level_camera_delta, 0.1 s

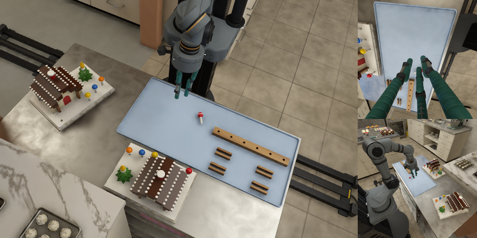R 81 885 658, -5 99 -14, -42 10 90, 29. Base. Camera 1008, 7 85 52, 100 -8 0

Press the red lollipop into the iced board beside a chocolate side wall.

R541508491496514491500
